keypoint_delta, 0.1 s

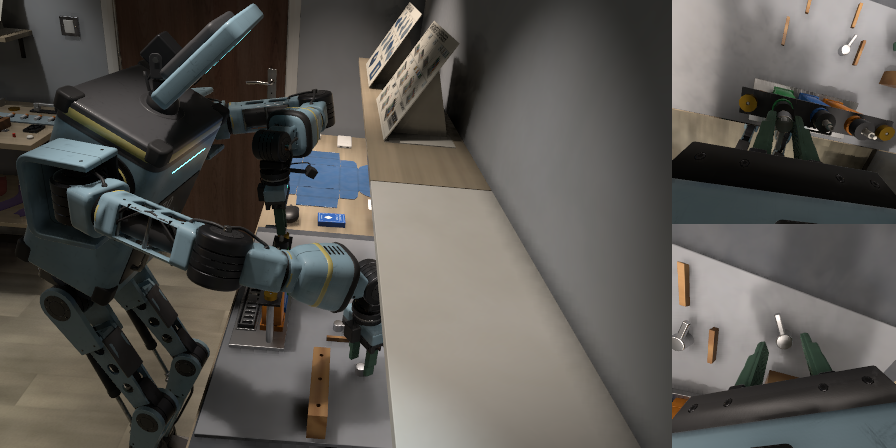R 121 789 870, 0 100 0, 51 0 -86, 46. L -81 624 1145, 14 99 0, -1 0 -100, 23. Base. Camera 831, 4 47 88, 100 -8 0

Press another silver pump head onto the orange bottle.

R501505499 L500506500500500523500500477 B500500500
